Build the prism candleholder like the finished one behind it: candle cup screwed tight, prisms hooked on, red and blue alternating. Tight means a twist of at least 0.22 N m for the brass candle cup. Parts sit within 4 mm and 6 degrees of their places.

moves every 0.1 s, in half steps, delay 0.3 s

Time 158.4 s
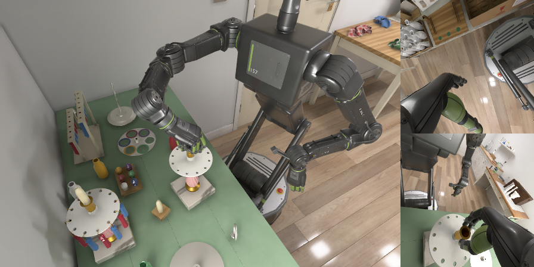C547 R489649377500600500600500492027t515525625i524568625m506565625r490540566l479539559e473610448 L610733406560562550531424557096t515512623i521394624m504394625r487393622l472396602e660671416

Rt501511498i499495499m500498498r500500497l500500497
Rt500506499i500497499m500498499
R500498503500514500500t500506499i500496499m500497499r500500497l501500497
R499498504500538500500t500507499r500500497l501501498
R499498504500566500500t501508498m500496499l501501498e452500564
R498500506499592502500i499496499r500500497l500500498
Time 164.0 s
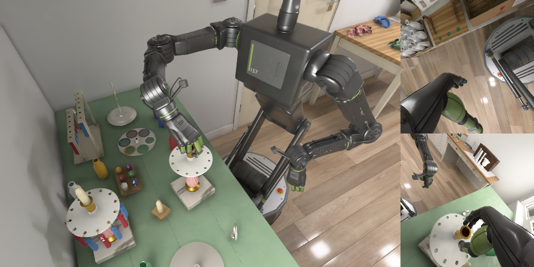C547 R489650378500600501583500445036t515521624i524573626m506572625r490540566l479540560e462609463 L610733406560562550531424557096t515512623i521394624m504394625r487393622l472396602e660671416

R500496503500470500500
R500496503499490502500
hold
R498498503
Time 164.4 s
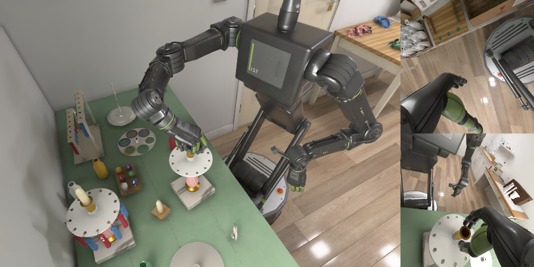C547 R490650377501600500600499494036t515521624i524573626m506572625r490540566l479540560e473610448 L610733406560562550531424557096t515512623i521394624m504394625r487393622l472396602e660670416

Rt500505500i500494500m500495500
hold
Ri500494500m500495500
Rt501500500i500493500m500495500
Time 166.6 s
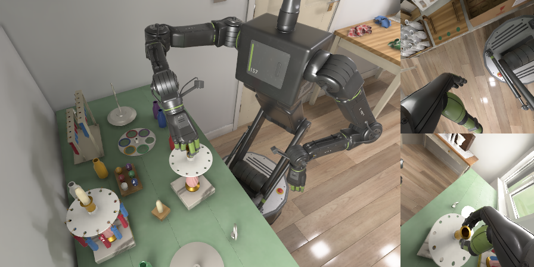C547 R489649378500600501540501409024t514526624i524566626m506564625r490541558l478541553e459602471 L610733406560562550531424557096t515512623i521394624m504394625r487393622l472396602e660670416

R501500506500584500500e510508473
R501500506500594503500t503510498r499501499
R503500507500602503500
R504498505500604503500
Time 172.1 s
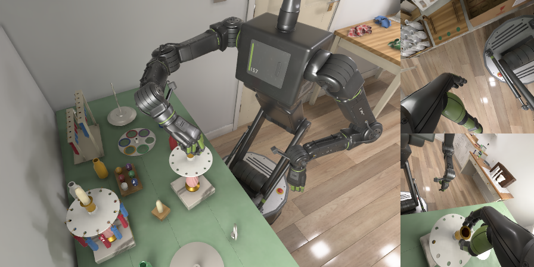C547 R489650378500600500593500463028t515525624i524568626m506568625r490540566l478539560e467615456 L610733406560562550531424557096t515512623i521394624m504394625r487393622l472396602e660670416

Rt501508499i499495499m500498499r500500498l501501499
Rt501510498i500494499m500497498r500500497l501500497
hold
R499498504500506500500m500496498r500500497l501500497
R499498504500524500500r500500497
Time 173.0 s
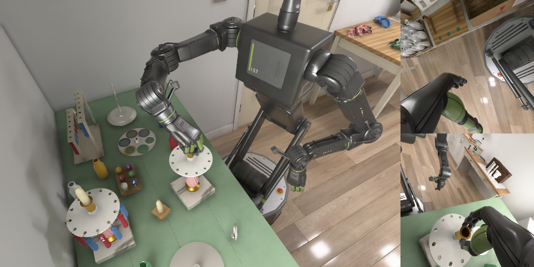C547 R489650378500600500588500452024t514526624i524566626m507565625r490540561l479539556e466615458 L610733406560562550531424557096t515512623i521394624m504394625r487393622l472396602e660670416

R500496507500590500500t506510498l500501498
R501496506500588500500t507509498i498492498r500501498
R501498506499590502500t508509498m500494498r500501498l500501499e499480502
R501496506498592503500
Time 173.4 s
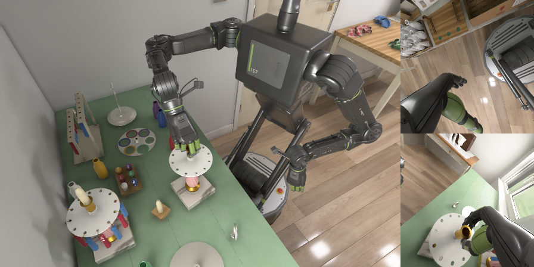C547 R489650378499600501541501409022t511528623i524566625m506564625r490540559l479540553e459612470 L610733406560562550531424557096t515512623i521394624m504394625r487393622l472396602e660670416

R503496507499598502500
R504496505499602502500t507509498r499502499l500501499
R504494505500606503500e540480427
R505494506500606503500
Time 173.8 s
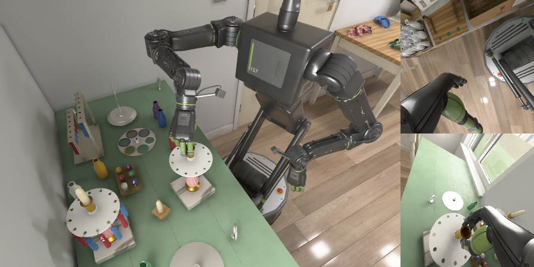C547 R489650379500600500475501403022t512528623i524567625m506564625r490541557l478541552e459608471 L610733406560562550531424557096t515512623i521394624m504394625r487393622l472396602e660670416

R505494503500590503500
R504494505500566503500e538484451
R504494505500536503500
R503494502502514501500
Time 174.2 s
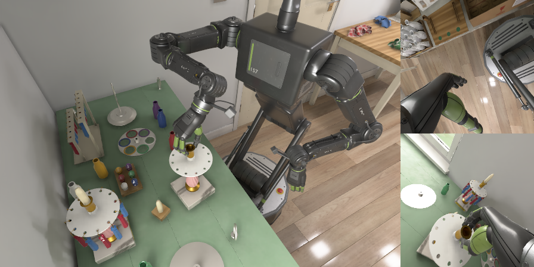C547 R489650379501600500415501447023t515527624i524566626m506565625r490543556l478542551e466605458 L610733406560562550531424557096t515512623i521394624m504394625r487393622l472396602e660670416

hold
hold
Rt504505499i499495499m500497499
Rt500501500i500499500m500499500
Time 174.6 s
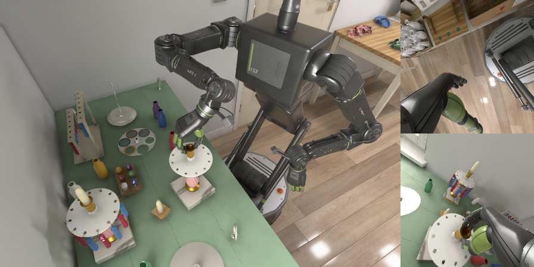C547 R489650379500600500405500468023t513527624i525567626m506564625r490543556l478542551e471603451 L610733406560562550531424557096t515512623i521394624m504394625r487393622l472396602e660670416

Rt500498500i500502500m500502500
Rt500496500i500504500m500504500
Rt500495500i500504500m500504500
Rt500497500
hold
Rt501500500i499501499m500503499r500499502l500499501
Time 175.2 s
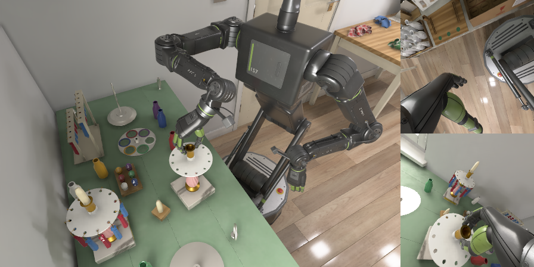C547 R490650379500600500405500468028t513525624i525569626m506567626r490543556l478542551e471603451 L610733406560562550531424557096t515512623i521394624m504394625r487393622l472396602e660670416

Rt501499500r501497503l501497503
Rt502499501m500502500r500498506l500499504
R499498504500490500500r500499504l501499503
R498498503500470500500l500501504
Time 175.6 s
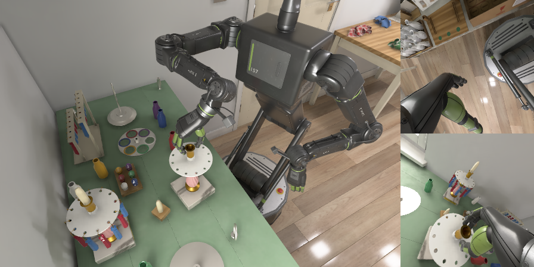C547 R490650379500600500405500468034t513522624i525572625m506571625r490542557l478541551e471603450 L610733406560562550531424557096t515512623i521394624m504394625r487393622l472396602e660670416

R498498503498448499500r500501504l501499504e471492541
R498500503500424497500l501499504
R498498503501406498500r500500502
R496498502501400498500r500500502
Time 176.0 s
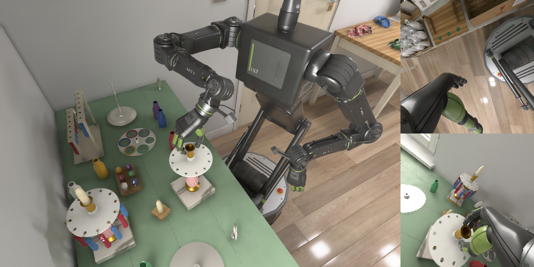C547 R490650379500600500411500454036t515521625i524573625m506572625r490540562l478540556e470603453 L610733406560562550531424557096t515512623i521394624m504394625r487393622l472396602e660670416

R497500500500404497500r500499501e469514561
R498498499500410497500
R498498499498412499500e487512528
R500500500500414497500
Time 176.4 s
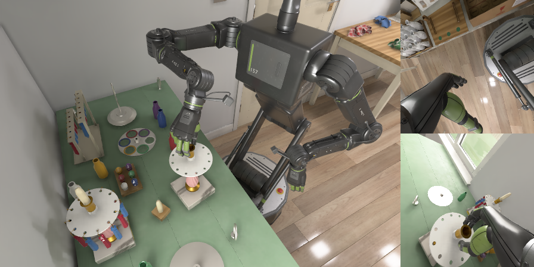C547 R489650379500600501461501408036t515521625i524573625m506572625r490541565l479539559e461604466 L610733406560562550531424557096t515512623i521394624m504394625r487393622l472396602e660671416

R498496499500416497500
R500500500498414499500
R500498500498412499500
R502498501500408500500
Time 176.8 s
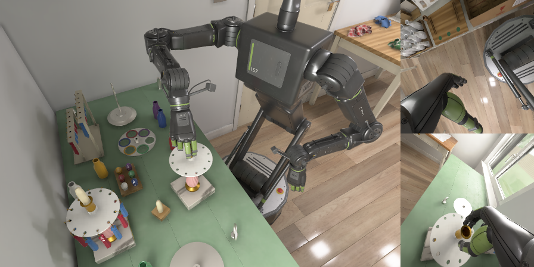C547 R489650379500600501525501403036t515521625i524573625m506572625r490540566l479539559e458607472 L610733406560562550531424557096t515512623i521394624m504394625r487393622l472396602e660670416

R503496500500404500500
R503498500498412499500
R503496500498430499500e539482442
R502496501500456500500
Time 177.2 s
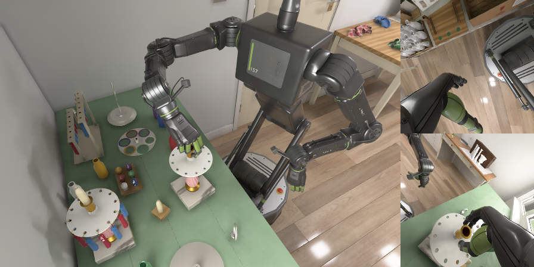C547 R489650378500600501580501439036t515521625i524573625m506572625r490540566l479539559e462613465 L609733406560562550531424557096t515512623i521394624m504394625r487393622l472396602e660670416

R499496504500482500500
R499498504500496500500
hold
hold
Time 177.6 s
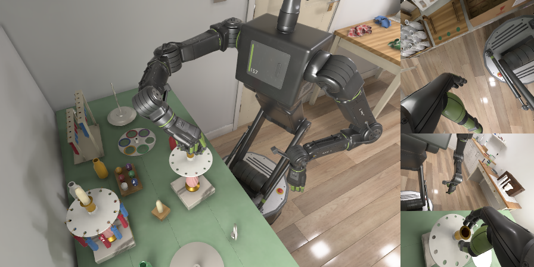C547 R489650377500600500598500480036t515521625i524573625m506572625r490540566l479539559e470612452 L610733406560562550531424557096t515512623i521394624m504394625r487393622l472396602e660671416

hold
R500498503499522502500t500499500m500501500
R499498504499546502500
R497498508499572502500
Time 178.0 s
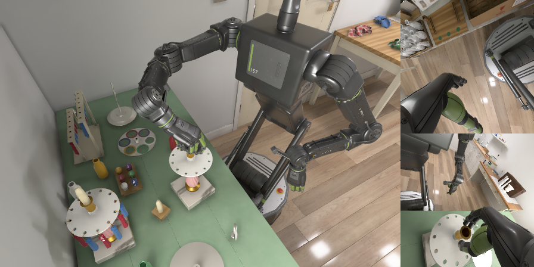C547 R489650378500600500598500480036t515521625i524573625m506572625r490540566l479539559e470612451 L610733406560562550531424557096t515512623i521394624m504394625r487393622l472396602e660671416

R498498506499592502500e454488578
R501496506500596500500e463464572
R502496504498590499500
R502498504498586499500
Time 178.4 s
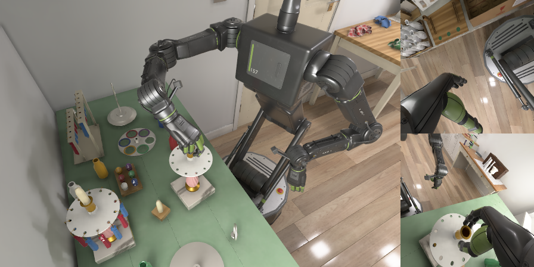C547 R489650378499600500582501442037t515521625i524573625m506573626r490540566l479539559e464612460 L610733406560562550531424557096t515512623i521394624m504394625r487393622l472396602e660671416

R502496504500582500500
R502496504500582500500
R502496501499586502500e505500486
R502496501499592502500
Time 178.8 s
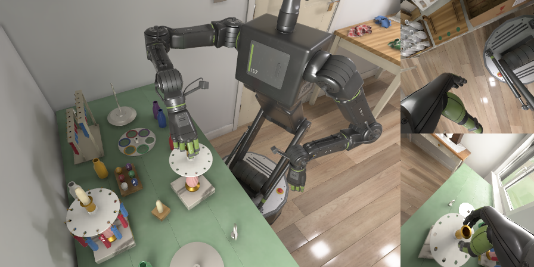C547 R489650379500600500529500404037t515521625i524573625m506573626r490540566l479539559e459605472 L610733406560562550531424557096t515512623i521394624m504394625r487393622l472396602e660671416

R502498501499598502500
R502496501499602502500
R502496501499588502500
R502496501500564500500
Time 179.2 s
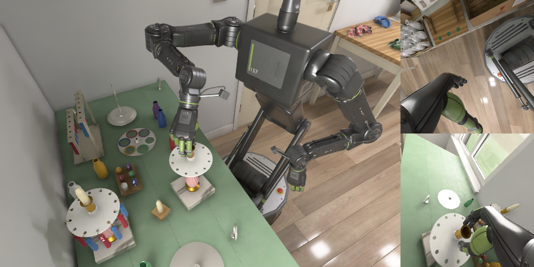C547 R489649379500600500464500407037t515521625i524573625m506573626r490540566l479539559e460601470 L610733406560562550531424557096t515512623i521394624m504394625r487393622l472396602e660670416

R500496503502538501500
hold
R499498504500502500500
hold
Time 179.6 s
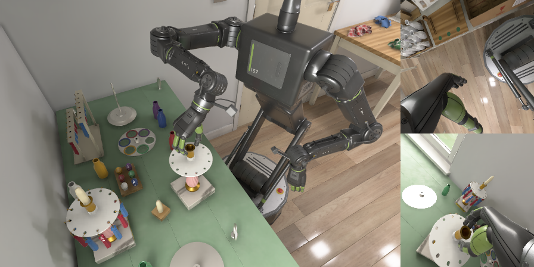C547 R490649379500600500419500441037t515521625i524573625m506573626r490540566l479539559e466599458 L610733406560562550531424557096t515512623i521394624m504394625r487393622l472396602e660670416

Rt500505500i500498501m500496500
R500498500t500506500i500496501m500495500
Rt500506500i500496500m500495500
R500500500t500505500i500493500m500495500
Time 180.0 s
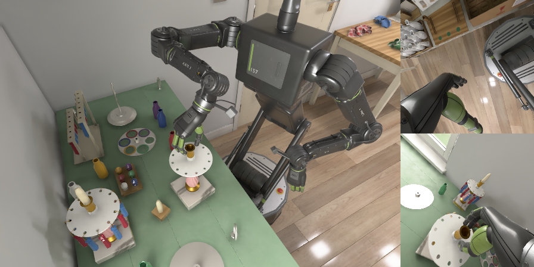C547 R490649379500600500418500443037t515521625i524573625m506573626r490540566l479539559e467599457 L610733406560562550531424557096t515512623i521394624m504394625r487393622l472396602e660670416

Rt500501500i500493500m500494500
R500498503500490500500t501512497i499494499m500495498
R500498503500476500500t503526491i498489496m500489495r500500497l500501498
R500498503500470500500t505539483i497483493m500484492l501500497
